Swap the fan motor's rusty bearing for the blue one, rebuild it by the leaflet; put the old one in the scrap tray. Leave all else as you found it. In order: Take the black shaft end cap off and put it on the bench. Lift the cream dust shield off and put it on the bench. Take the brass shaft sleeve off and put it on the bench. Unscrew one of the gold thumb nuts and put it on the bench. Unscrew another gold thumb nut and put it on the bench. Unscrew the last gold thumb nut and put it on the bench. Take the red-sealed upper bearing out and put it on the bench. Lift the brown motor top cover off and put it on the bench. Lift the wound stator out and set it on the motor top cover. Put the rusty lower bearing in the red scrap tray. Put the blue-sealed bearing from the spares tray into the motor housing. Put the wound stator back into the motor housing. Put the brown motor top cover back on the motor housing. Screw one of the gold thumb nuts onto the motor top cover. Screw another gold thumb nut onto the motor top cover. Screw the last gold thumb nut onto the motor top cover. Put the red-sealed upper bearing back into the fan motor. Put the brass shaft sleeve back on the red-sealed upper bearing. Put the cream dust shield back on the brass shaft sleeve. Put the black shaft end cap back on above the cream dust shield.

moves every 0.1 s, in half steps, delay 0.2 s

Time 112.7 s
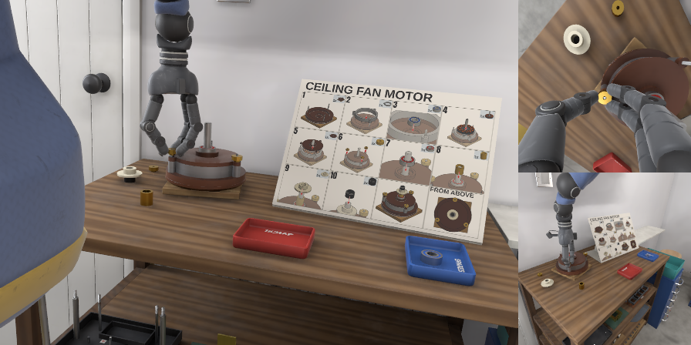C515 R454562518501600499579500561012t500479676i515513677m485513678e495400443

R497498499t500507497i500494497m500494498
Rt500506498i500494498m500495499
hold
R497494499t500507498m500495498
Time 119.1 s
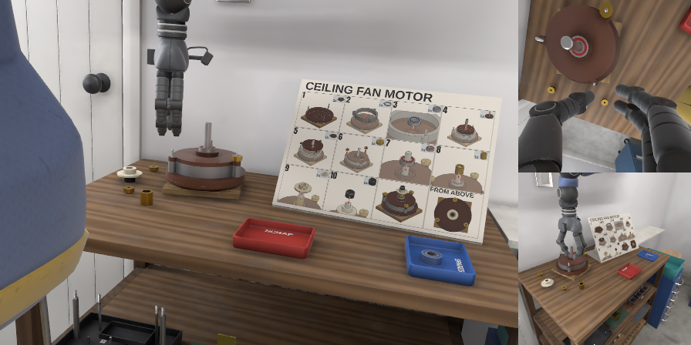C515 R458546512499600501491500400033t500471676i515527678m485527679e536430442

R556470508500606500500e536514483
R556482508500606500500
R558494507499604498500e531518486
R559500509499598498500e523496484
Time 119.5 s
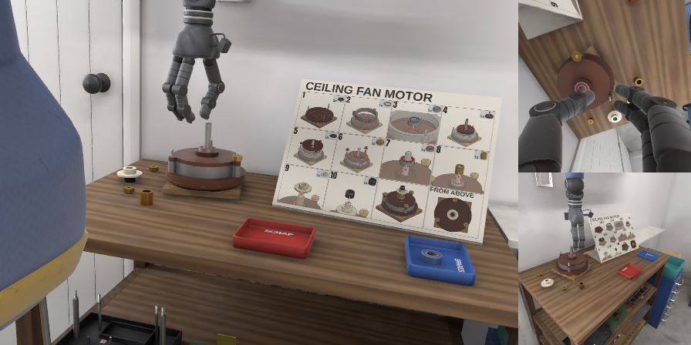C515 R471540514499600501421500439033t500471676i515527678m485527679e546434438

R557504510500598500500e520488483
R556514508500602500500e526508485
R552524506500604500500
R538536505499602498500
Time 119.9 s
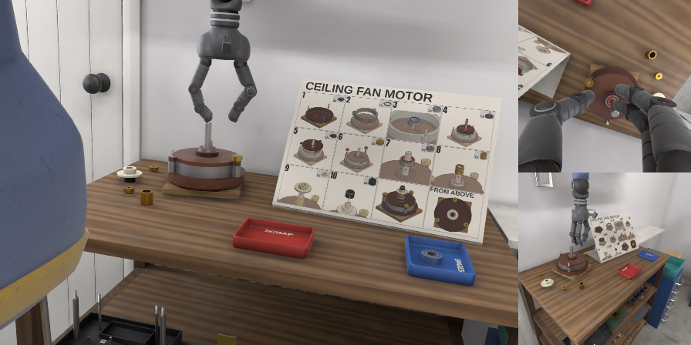C515 R483541516500600500400500501033t500471676i515527678m485527679e550432435

R525538504499600498500
R510534501502598499500e514544501
R505526497502594499500e512536500
R501516497500592500500e507536503
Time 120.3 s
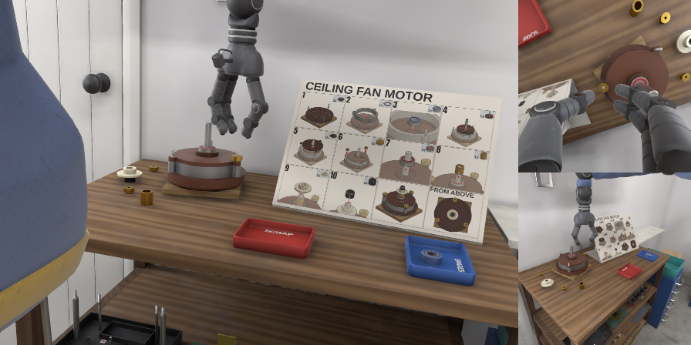C515 R491550517500600500437500577033t500471676i515527678m485527679e556443433

R499510498500588500500e500522504
R497504499500570500500e495494503
R496498498502536499500
hold
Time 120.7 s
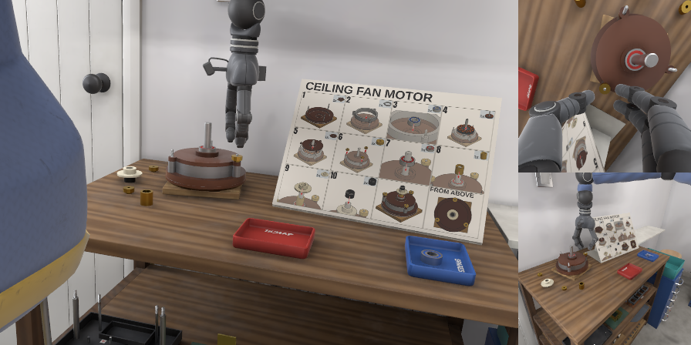C515 R491553517500600500491500600033t500471676i515527678m485527679e557447434

R499498498500500500500
hold
R497498499
hold
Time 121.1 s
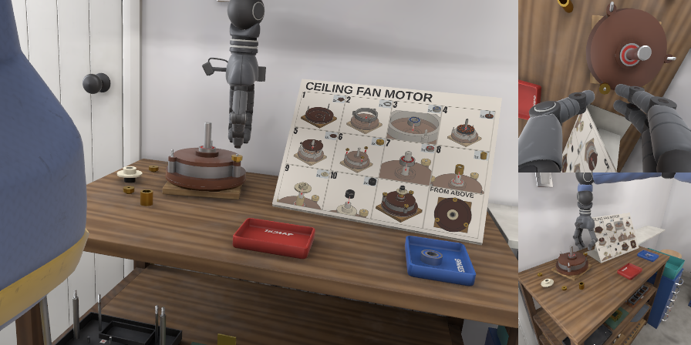C515 R491553517500600500500500600033t500471676i515527678m485527679e557446434

hold
R496514498500532500500e486474504
R496532498500562500500e481470507
R497532499500558500500e491502508
R497526499500542500500e500524507
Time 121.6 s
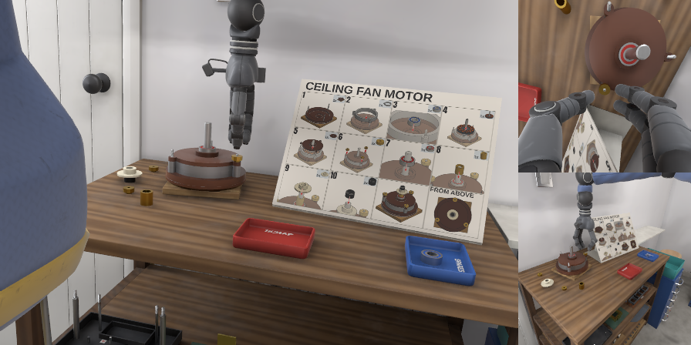C515 R491555517500600500510500600033t500471676i515527678m485527679e556443434

R499518498500524500500e502520503
R498508497t500503501i500495500m500495500
R498502497t500504501i500494500m500494500
R496500498t500504500i500494499m500494499
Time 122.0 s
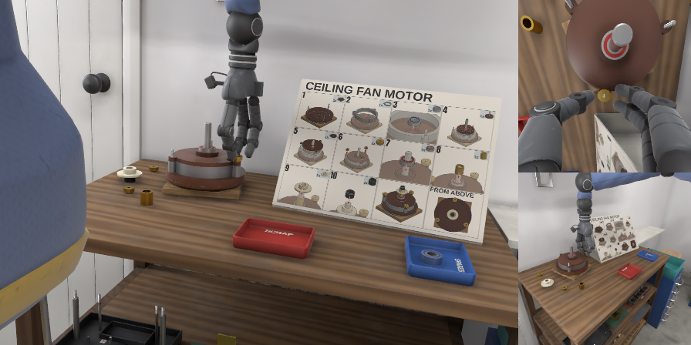C515 R491561517500600499542501591033t500471676i515527678m485527679e555444435

Rt500506500i500494500m500494500
R497498499t500506500i500494500m500494500
Rt500505500i500495500m500495500
Rt500500499i500494500m500494500
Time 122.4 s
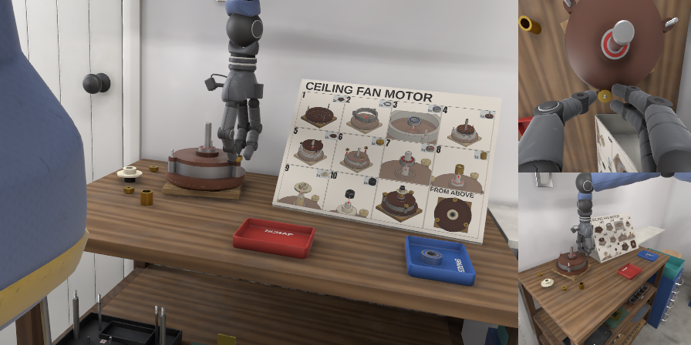C515 R491562517500600499542500591020t500477677i515520678m485520678e555445435

Ri500494500m500494500
Ri500494500m500494500
Rt500501500i500498499m500499499
Rt500506498i500497498m500497498
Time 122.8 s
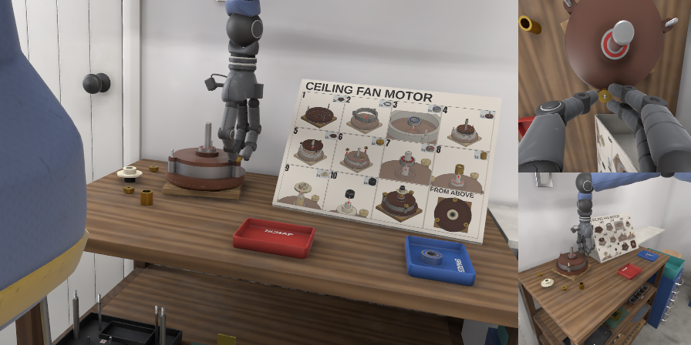C515 R491562517500600499542500591015t500478677i515515679m485514679e555445435

Rt500511497i500494497m500494497
Rt500513495i500491496m500491496
Rt500511496
Rt500507498i500493498m500494498
hold
hold
Ri500493497
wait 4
R497498499502458499500
R496498498502416499500e491478501
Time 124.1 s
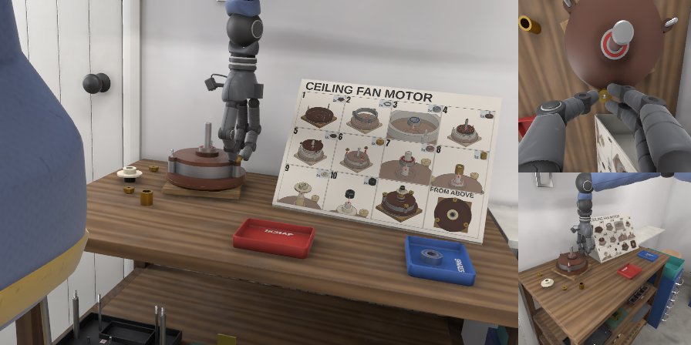C515 R491562517500600499542501591011t500479676i515513678m485513678e555445435

R496498498500402500500t500509497
R497498499500402500500t500510496i500492497m500493497
R497498499500402500500t500511496i500491497m500492497e484476505
R497498499500402500500
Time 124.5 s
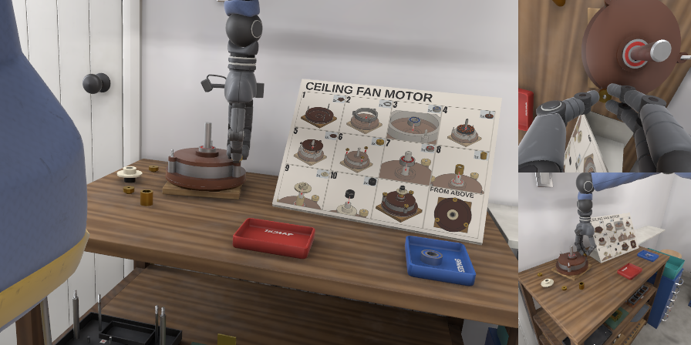C515 R491562517500600500483500599011t500479676i515513678m485512678e553439435

R497498499500402500500e483472503
R497498499500402500500
R497498499500402500500e480470502
R497498499500402500500
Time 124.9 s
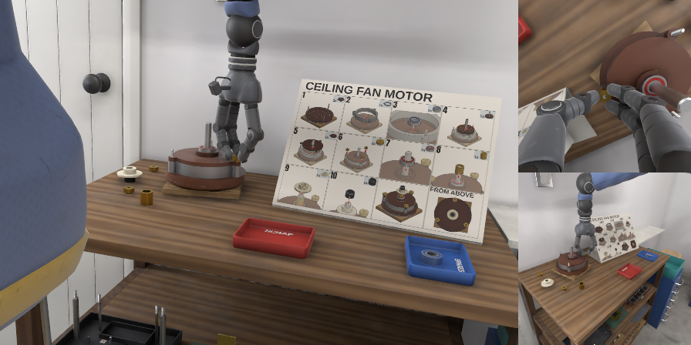C515 R491562517500600500427500568010t500480676i515513678m485512678e550433435

R496498498500402500500
R496498498500402500500e476468503
R497498499500402500500
R497498499502402499500
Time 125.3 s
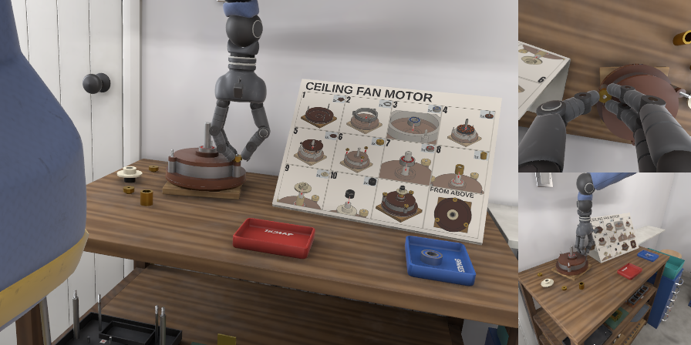C515 R491562517500600500401500490010t500480676i515513678m485512678e544424435

R496500498500400500500e473470502
R497500499500400500500
R497500499500398500500e465468504
R497498499500396500500
